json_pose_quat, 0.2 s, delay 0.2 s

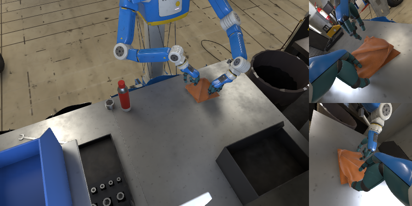R 534 -57 62, 0 0 -100, 75 66 0, 25, tips 15 19 124, 15 75 126, 7 44 74. L 627 62 17, 0 0 -100, 2 100 0, 26, tips 15 -19 124, 15 -77 125, 7 -43 74. Base. Camera 1188 -585 999, -53 24 -82, 41 91 -1
{"right": {"position": [0.534, -0.057, 0.062], "rotation": [0.002, 0.410, 0.912, -0.001], "gripper": 0.025, "thumb": [0.015, 0.019, 0.124], "index": [0.015, 0.075, 0.126], "middle": [0.007, 0.044, 0.074]}, "left": {"position": [0.627, 0.062, 0.017], "rotation": [0.001, -0.010, -1.000, -0.002], "gripper": 0.026, "thumb": [0.015, -0.019, 0.124], "index": [0.015, -0.077, 0.125], "middle": [0.007, -0.043, 0.074]}, "base": [0.000, 0.000, 0.000]}

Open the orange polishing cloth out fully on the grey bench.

{"right": {"position": [0.531, -0.061, 0.061], "rotation": [0.000, 0.548, 0.836, 0.000], "gripper": 0.024, "thumb": [0.015, 0.020, 0.125], "index": [0.015, 0.074, 0.125], "middle": [0.007, 0.044, 0.075]}, "left": {"position": [0.627, 0.062, 0.021], "rotation": [-0.001, -0.010, -1.000, -0.015], "gripper": 0.025, "index": [0.015, -0.075, 0.125]}}
